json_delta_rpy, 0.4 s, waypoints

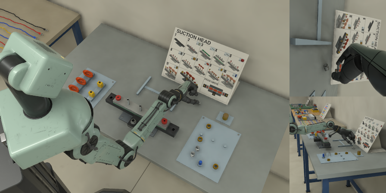R 718 233 62, 68 -36 -64, 47 89 -1, 17, tips 19 31 148, 20 81 150, 8 52 90, -13 49 79. Base. Camera 104 -464 1326, 24 54 -81, 89 -45 -4

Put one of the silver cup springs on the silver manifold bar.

{"arm": {"position": {"x": 2.8, "y": -0.7, "z": -42.0}, "rotation": {"roll": 0.3, "pitch": 0.1, "yaw": -3.8}, "grip": 0.15, "thumb": {"thumb_x": 0.2, "thumb_y": 0.2, "thumb_z": 0.5}, "index": {"index_x": -0.1, "index_y": -0.9, "index_z": 0.0}, "middle": {"middle_x": -0.1, "middle_y": -0.1, "middle_z": 0.0}, "ring": {"ring_x": 0.0, "ring_y": 0.2, "ring_z": -0.4}}}
